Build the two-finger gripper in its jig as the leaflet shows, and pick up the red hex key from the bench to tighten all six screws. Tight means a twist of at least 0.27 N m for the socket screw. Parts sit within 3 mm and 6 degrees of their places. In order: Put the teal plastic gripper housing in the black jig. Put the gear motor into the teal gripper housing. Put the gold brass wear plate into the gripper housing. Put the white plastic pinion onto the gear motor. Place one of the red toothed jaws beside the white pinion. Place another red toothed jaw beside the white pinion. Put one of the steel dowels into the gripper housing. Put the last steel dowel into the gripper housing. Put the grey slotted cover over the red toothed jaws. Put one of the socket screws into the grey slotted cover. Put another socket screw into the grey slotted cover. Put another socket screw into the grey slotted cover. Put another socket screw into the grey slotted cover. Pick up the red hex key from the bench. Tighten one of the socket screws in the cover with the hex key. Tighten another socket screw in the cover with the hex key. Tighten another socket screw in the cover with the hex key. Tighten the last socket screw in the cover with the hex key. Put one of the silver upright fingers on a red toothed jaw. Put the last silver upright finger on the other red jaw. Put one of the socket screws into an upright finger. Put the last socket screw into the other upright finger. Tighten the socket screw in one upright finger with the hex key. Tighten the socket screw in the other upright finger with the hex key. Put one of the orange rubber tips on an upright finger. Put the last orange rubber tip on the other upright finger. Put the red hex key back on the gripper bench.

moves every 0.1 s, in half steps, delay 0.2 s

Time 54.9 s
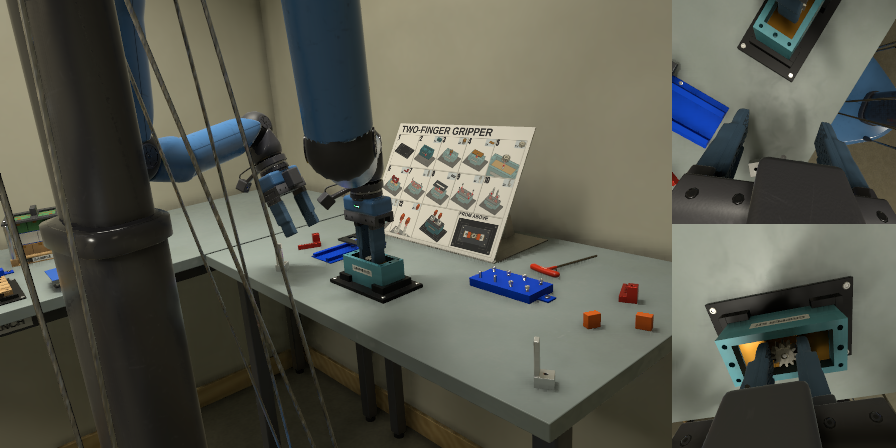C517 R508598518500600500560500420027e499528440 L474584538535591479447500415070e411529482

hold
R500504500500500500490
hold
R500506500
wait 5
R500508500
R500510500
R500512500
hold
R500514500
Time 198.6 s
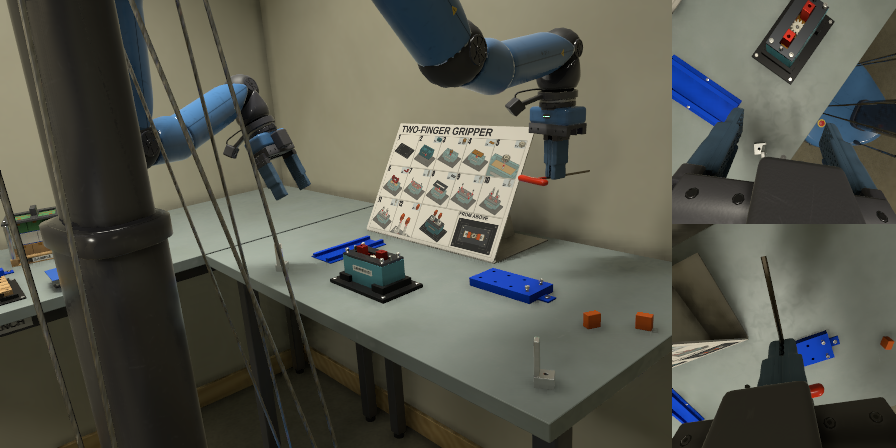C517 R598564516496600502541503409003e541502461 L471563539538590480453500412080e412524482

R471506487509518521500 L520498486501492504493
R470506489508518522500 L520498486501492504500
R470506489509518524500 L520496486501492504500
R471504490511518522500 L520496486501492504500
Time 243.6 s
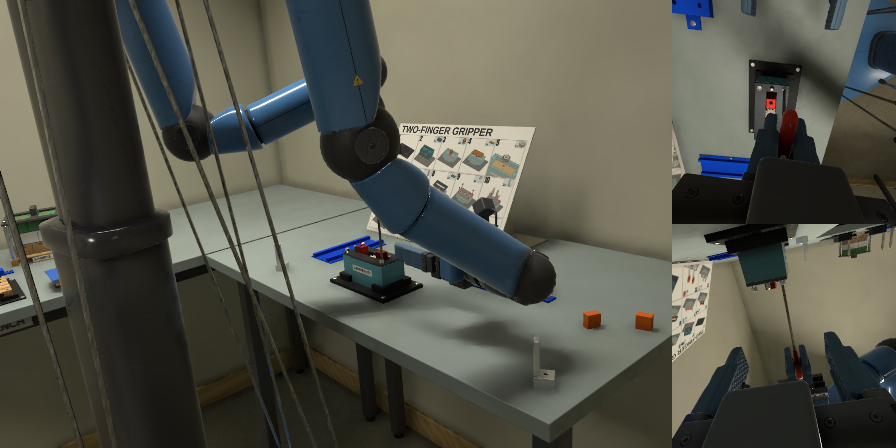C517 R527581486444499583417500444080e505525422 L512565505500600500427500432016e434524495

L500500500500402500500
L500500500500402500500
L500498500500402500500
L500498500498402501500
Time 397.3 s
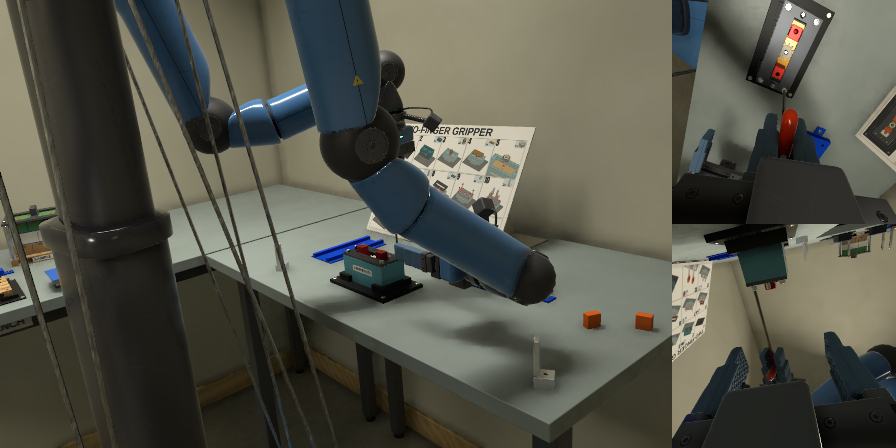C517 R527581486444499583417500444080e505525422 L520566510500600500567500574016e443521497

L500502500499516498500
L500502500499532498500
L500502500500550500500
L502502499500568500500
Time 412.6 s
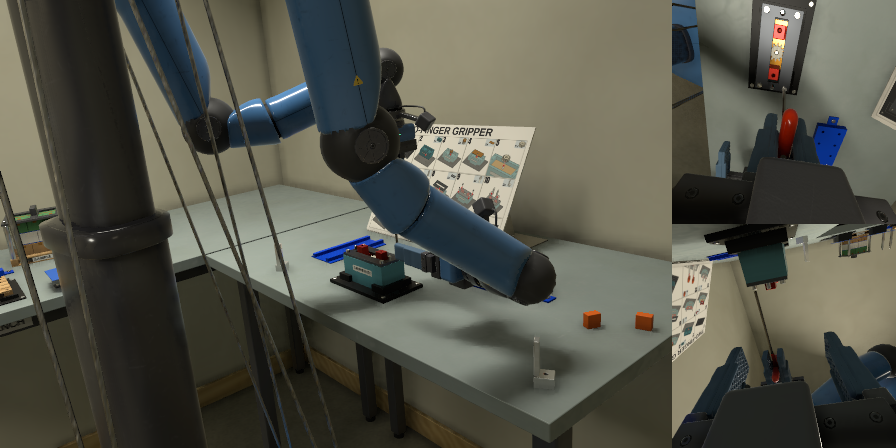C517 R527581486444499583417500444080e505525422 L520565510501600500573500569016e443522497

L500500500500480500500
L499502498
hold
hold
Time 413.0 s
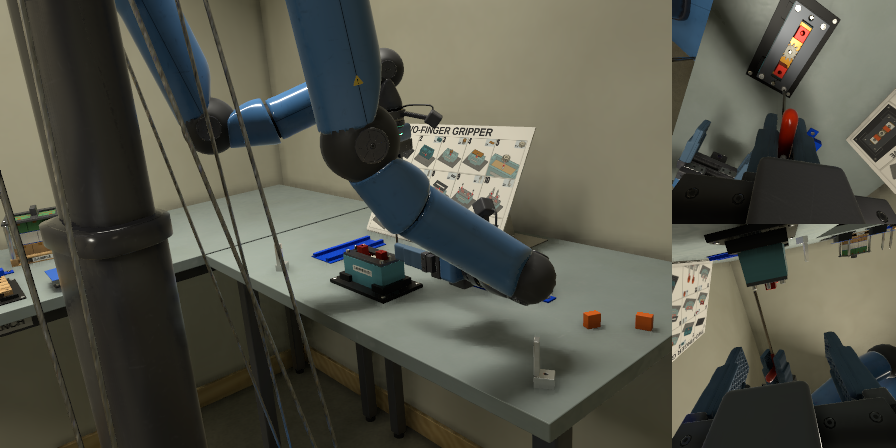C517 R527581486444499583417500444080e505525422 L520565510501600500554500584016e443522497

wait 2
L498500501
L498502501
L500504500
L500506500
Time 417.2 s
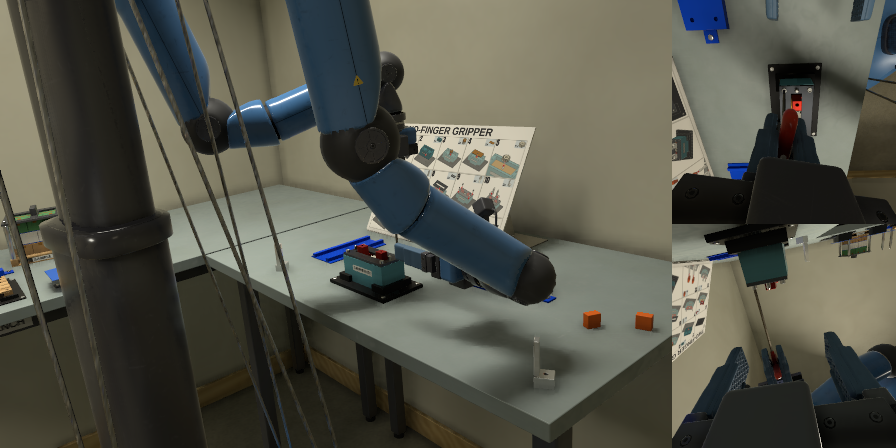C517 R527581486444499583417500444080e505525422 L520566511501600500408501461016e442522497

L500500500500536500500
L500500500500524500500
hold
hold
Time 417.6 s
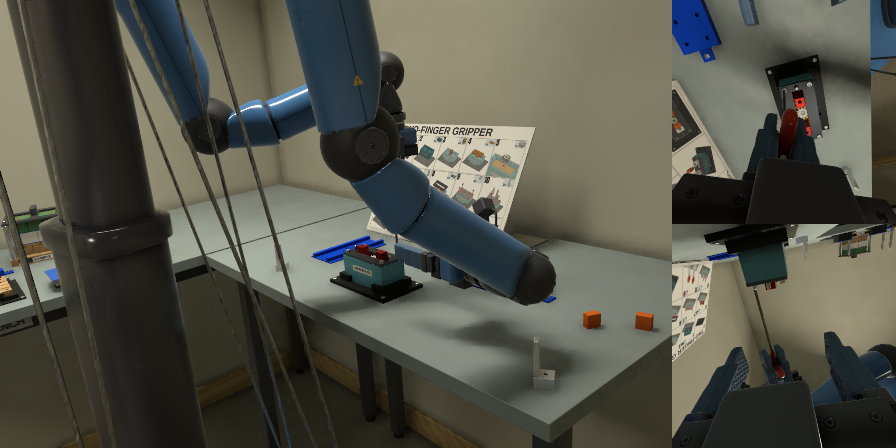C517 R527581486444499583417500444080e505525422 L520566511500600500401500485016e442522497

L500500500500510500500
L500500500500516500500
L500500500500514500500
hold
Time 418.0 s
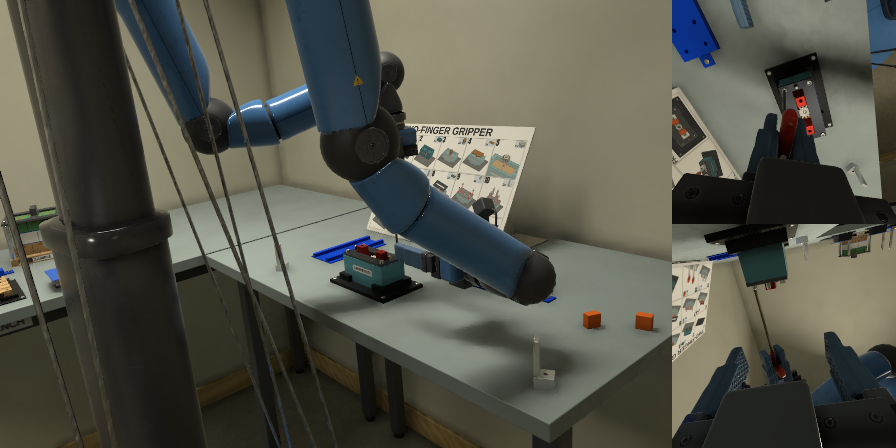C517 R527581486444499583417500444080e505525422 L520566511500600500401500489016e442522497

hold
L499500498500510500500
L499500498500518500500
hold
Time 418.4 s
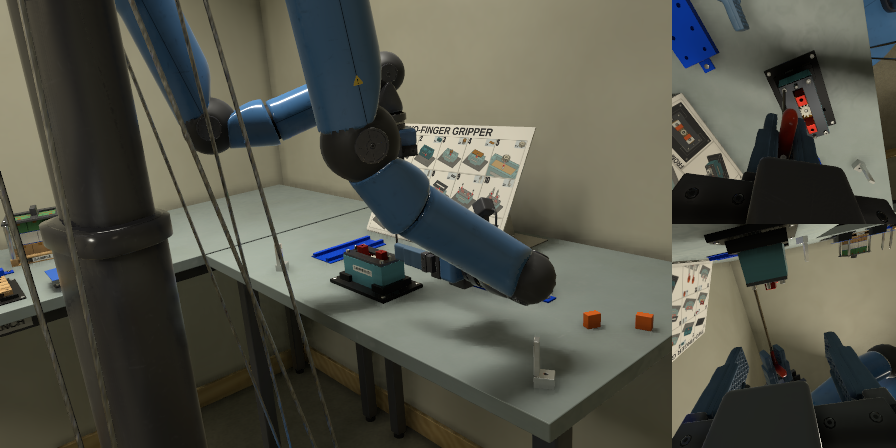C517 R527581486444499583417500444080e505525422 L520566511500600500400500494016e442522497

hold
L500500500500494500500
L500498500500484500500
L500496500500488500500
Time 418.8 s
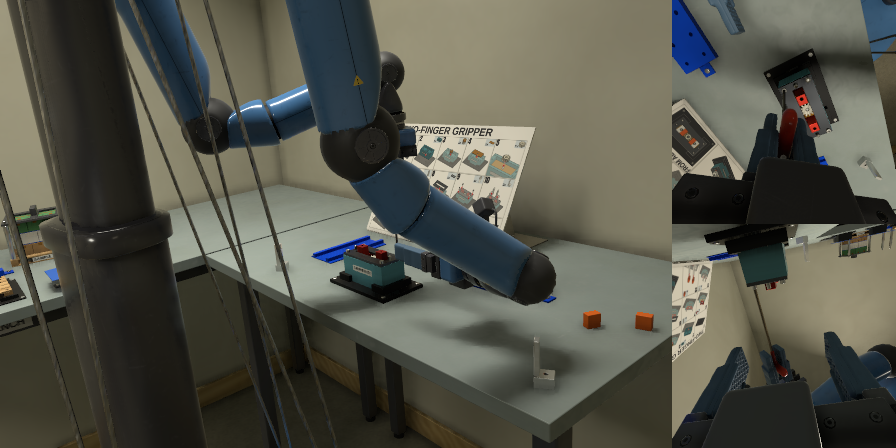C517 R527581486444499583417500444080e505525422 L520566511500600500400500499016e442522497

L500492500
L500490500
L498490501
L498490501500496500500
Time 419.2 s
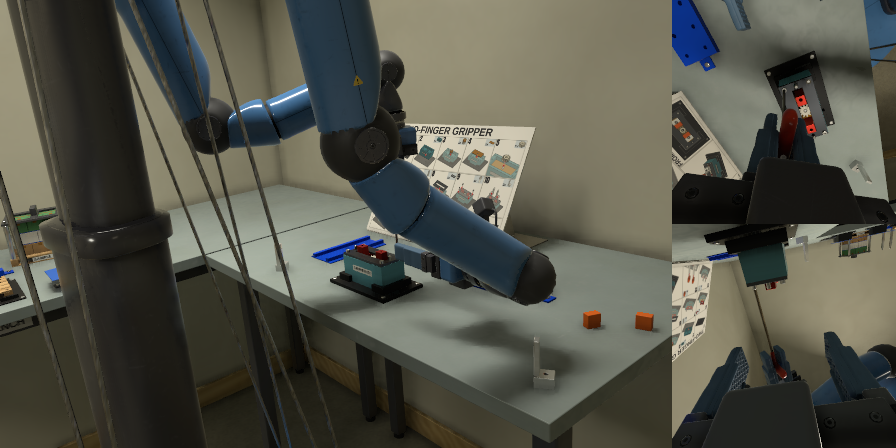C517 R527581486444499583417500444080e505525422 L520565510500600500400500491016e443522497

L497488503500492500500
L495484507500488500500
L489480512500484500500
L480482522500476500500
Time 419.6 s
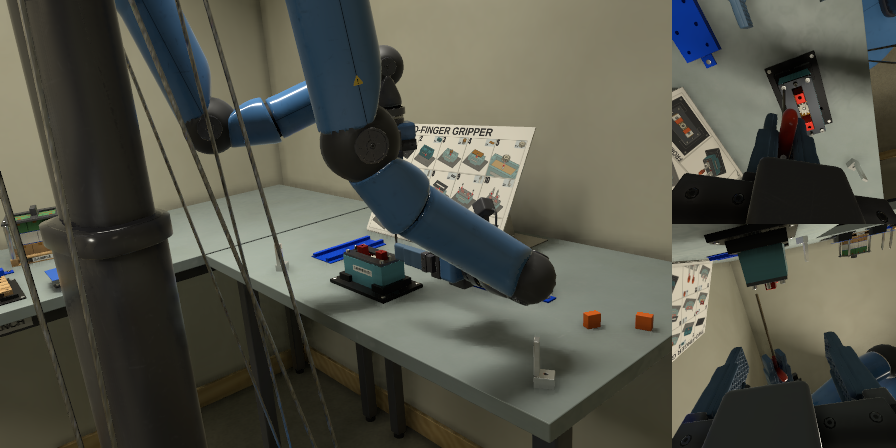C517 R527581486444499583417500444080e505525422 L520563511500600500401500488016e443521497

L468486534500470500500
L459490547500468500500
R498498501500498500503 L451496557500466500500
R496488501502496496500 L446498560500466500500
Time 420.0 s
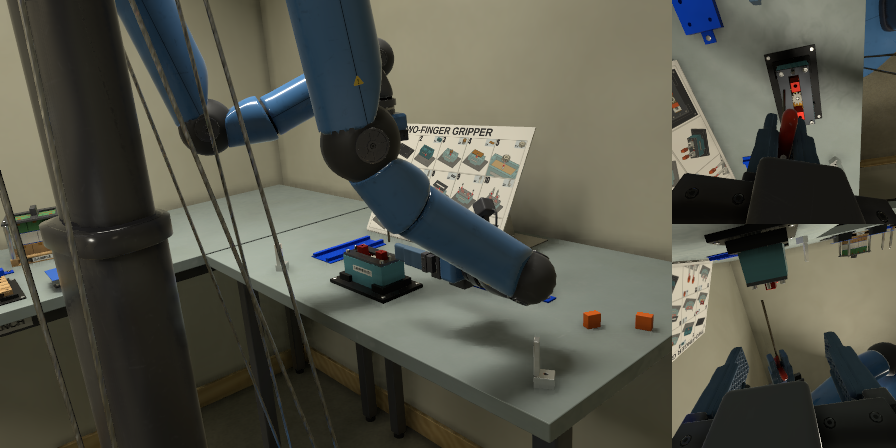C517 R527581486444499583417500444080e505525422 L516559516501600500404501471016e440522498

R493478504501494492500 L445500562501464502500
R486472509502490483500 L445500562501464502500
R483472514505484475492 L443500560500466500500
R481478518508478470500 L443500560500466500500
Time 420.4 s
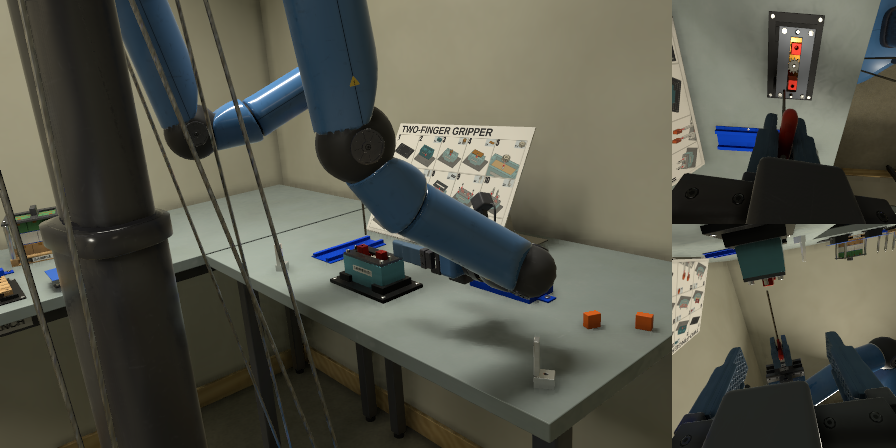C517 R526578486442501581419502442083e503525421 L504559529501600500415500447016e433524499

R478482521510472465490 L445502562501464502500
R478488524511472463500 L443502560501464502500
R481492524512472464500 L441502557501466502500
R481496524515470464500 L436502551501466502500
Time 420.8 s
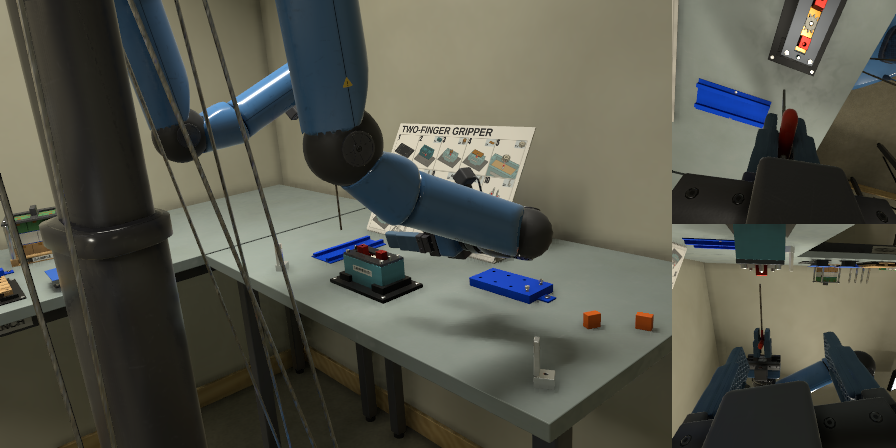C517 R521573491429514569435526428073e500525421 L490559544501600500436500424016e427524500

R481498527516470466496 L429502543501464502500
R481500527517470467500 L424502537500464500500
R481502527516470469500 L423502536500464500500
R482504528517470470500 L420502535501466502500
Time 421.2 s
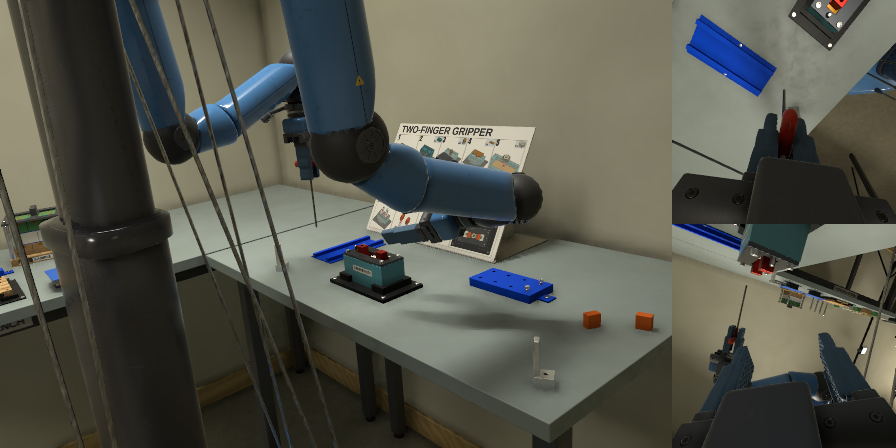C517 R517572497421527554463549421069e503525424 L475560555501600500459500409016e422525498

R482506528520468471495 L419502537500466503500
R481508527520468471500 L420502535500464503500
R481508527520468471500 L422502534501464502500
R480506529521468472500 L419502531501466502500
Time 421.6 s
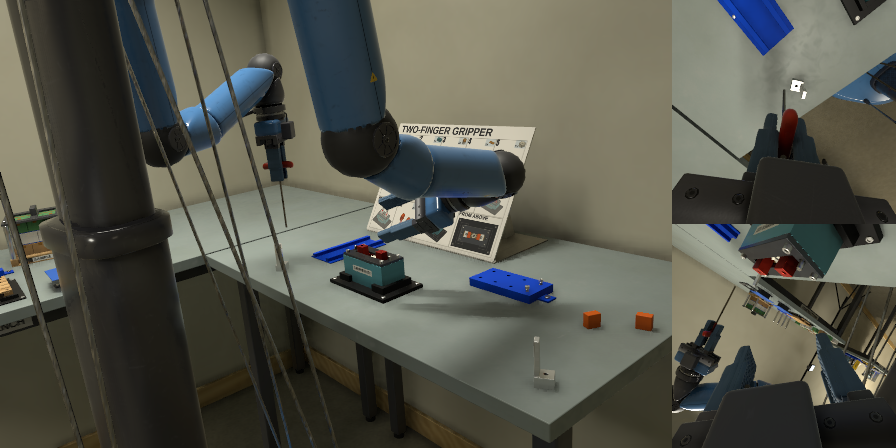C517 R513573503417540539496565424064e506524429 L457560563501600499485500401016e420525497

R479506531521468475496 L417502525501466502500
R479508531522466476500 L416502518500464500500
R480508532522466476500 L417504512500464500500
R478508534522466476500 L414504504500466503500
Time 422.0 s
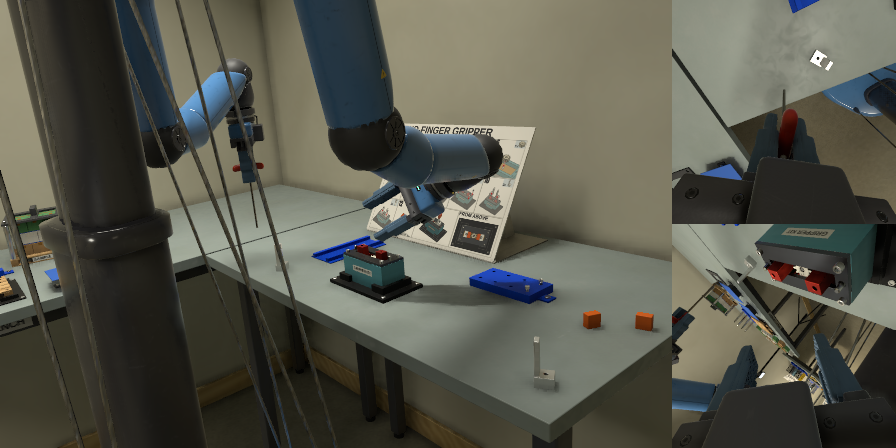C517 R508575510418552525528574439060e508523435 L439561569501600500512500401016e418525495

R476506533522466476496 L412504495500466503500
R476506533523466478500 L414504491500464503500
R474506532525464480497 L416502489500466503500
R472506531525464480500 L424502490500470500500
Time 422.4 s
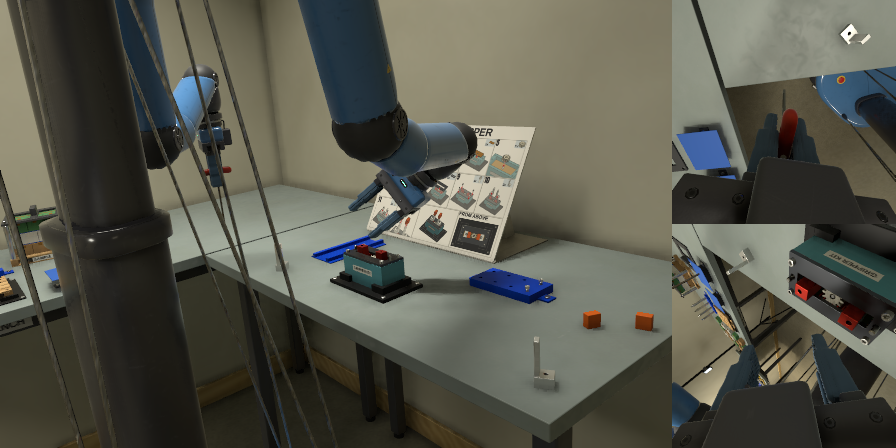C517 R503577517424563514555575463056e509521442 L420562570501600500539499408016e418525493

R471504534523464481500 L437502493500474500500
R471504534523464481500 L452502496500480503500
R468502534523464481496 L467500498500486503500
R466502534524464482500 L483500498
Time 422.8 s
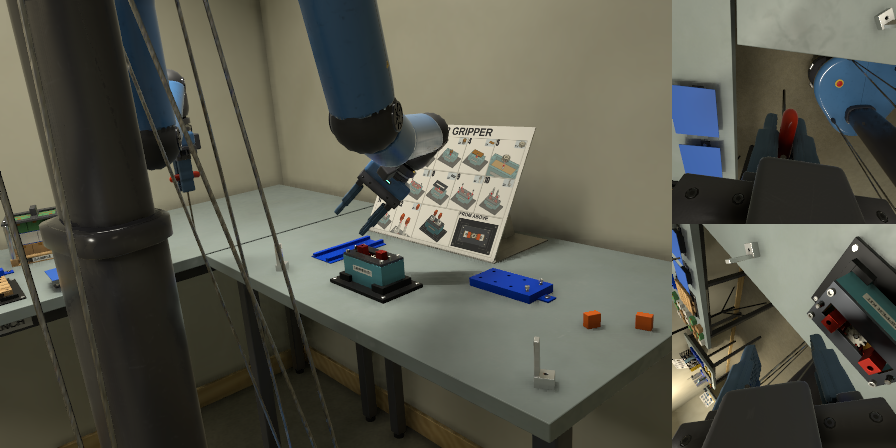C517 R497578524430571507571570491053e508520447 L405562568501600500557499418016e418525492

R466500534523464484500 L494500499
R463500534523462484500
R460498533524462485496
R459496532524462485500
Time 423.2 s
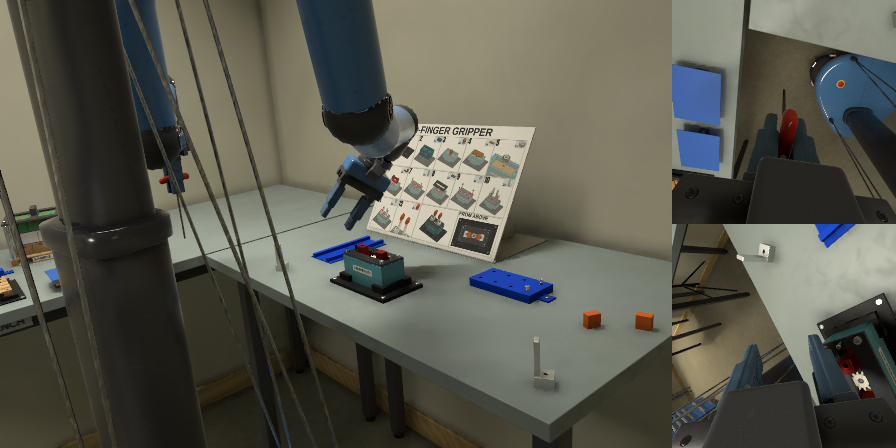C517 R490579531440580502578558524049e505518454 L401563568500600500562500421016e418525492

R457494533524462485497
R454494533524462485500
R453494531524462485500
R450492531523462486500
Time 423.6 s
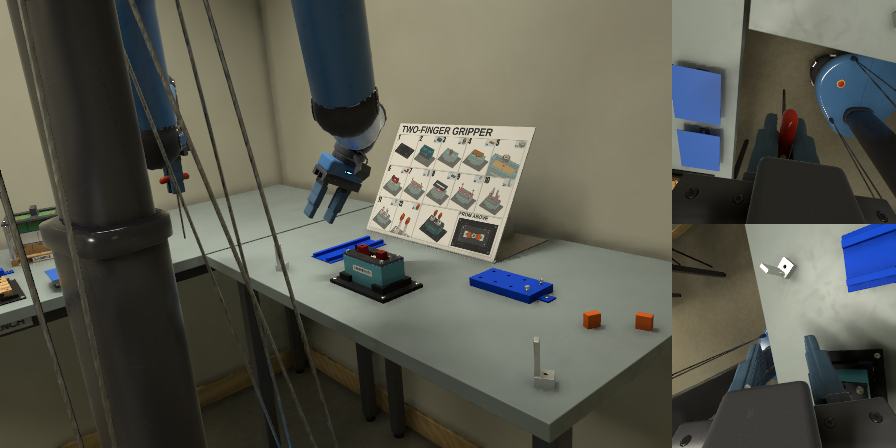C517 R480578539449586500571542556042e501515460 L401563568500600500562500421016e418525492

R447490531523462486496
R445490528524462488500
R444488526524462488500
R448488522519466489500
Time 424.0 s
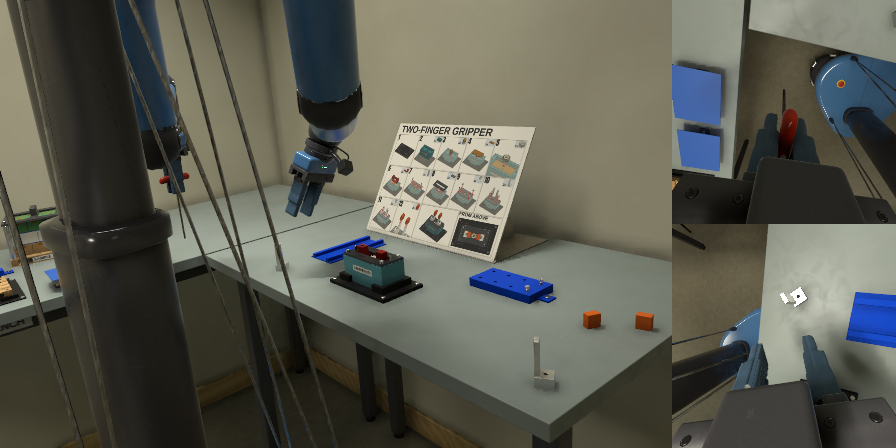C517 R469577546459591502554522581038e495513465 L401563568500600500562500421016e418525492

R456488519518470490500
R467490514513478494500
R478494508509486495503
R490496503
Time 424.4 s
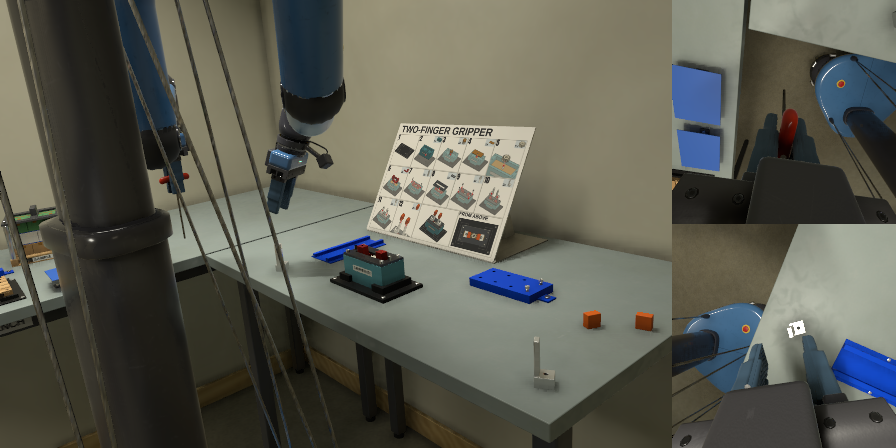C517 R458574551466594507531505595038e489510468 L401563568500600500562500421016e418525492

R497498500502498499500
R500500500
R500500500500500500503
R500500500498500501495
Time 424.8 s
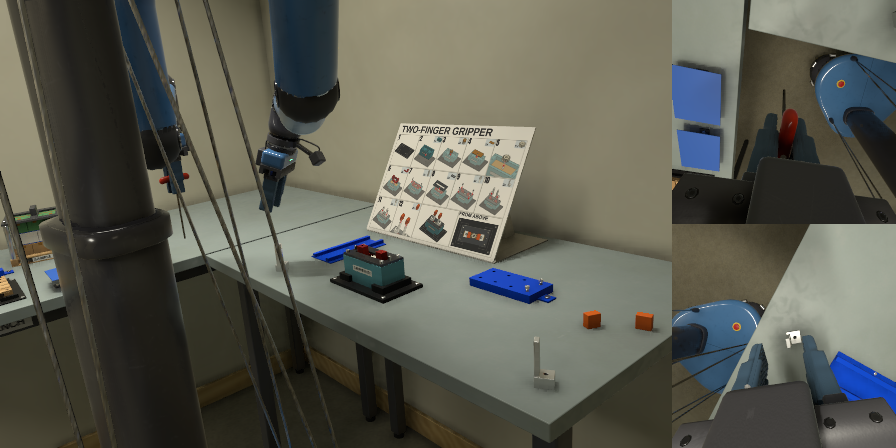C517 R455573552468594508525500597038e488510469 L401563568500600500562500421016e418525492

hold
hold
hold
hold
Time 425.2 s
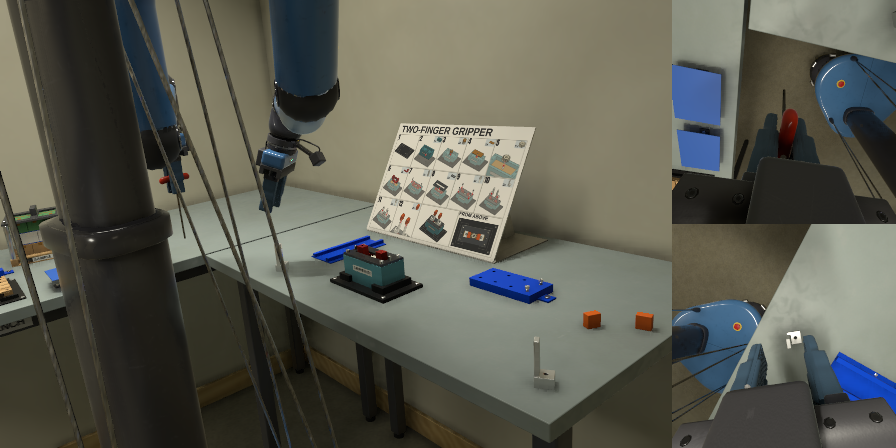C517 R455574552467594508524501597036e488510469 L401563568500600500562500421016e418525492

hold
R502498499
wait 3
R500504500 L500504500
R500518500e500520497 L500516500e500518500
R499534498e500540497 L500532500e500536500
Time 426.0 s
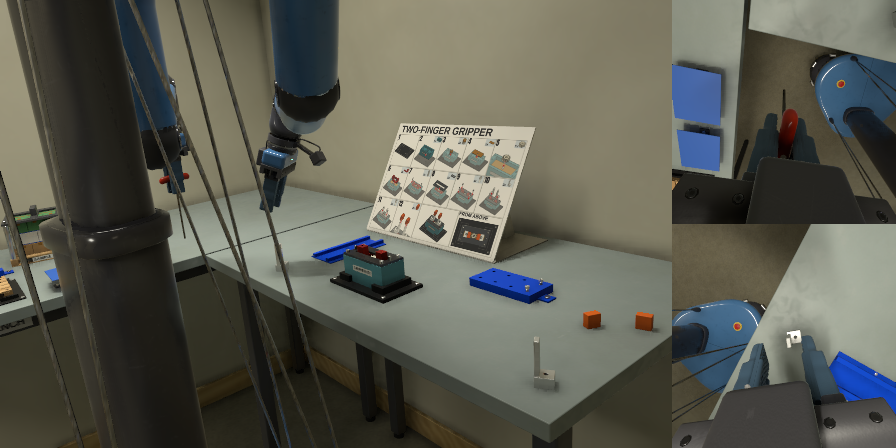C517 R455574552467594508524501597036e488510469 L401563568500600500562500421016e418525492

R499542498e500546497 L500540500e500544500
R501540502e500542497 L500540500e500542500
R501532502e500536497 L500532500e500536500
R500516500e500522497 L500516500e500520500
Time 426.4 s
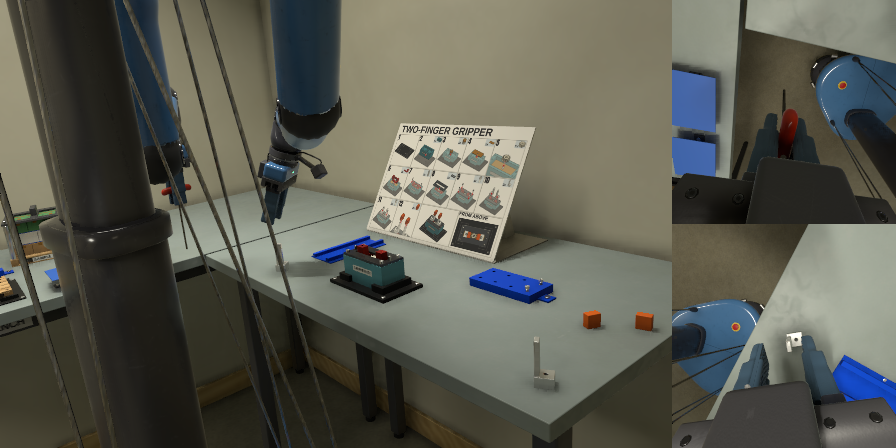C517 R455583552467594508524501597036e488518469 L401572568500600500561500421016e418534492

hold
hold
hold
hold
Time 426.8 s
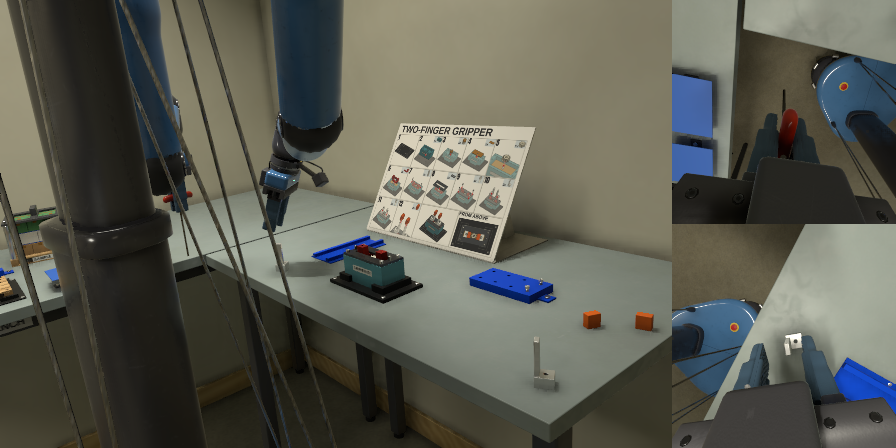C517 R455585552467594508524501597036e488521469 L401574568500600500562500421016e418536493

R500508500500500500497
R500514500500500500491
R502522499
R502528499502498499486
